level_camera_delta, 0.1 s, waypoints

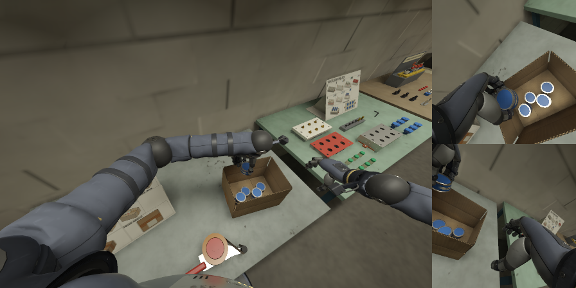R 383 507 296, -2 98 17, -11 -18 98, 76, tips 15 1 125, 21 92 125, 4 92 126, -13 93 122, -27 91 109. L 133 537 360, 7 97 -25, 27 -26 -93, 47, tips 15 -18 124, 22 -81 125, 4 -80 126, -13 -74 122, -28 -76 109. Base. Head 9 47. Camera 1572, 0 73 68, 100 0 0

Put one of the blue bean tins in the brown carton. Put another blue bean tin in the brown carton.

R499500500499501500499t500500500i500500500m500499500r500499500l499503499 L530513495500502499486t502470492i499521496m500512497r500500500l500500500 B500500500 E497500
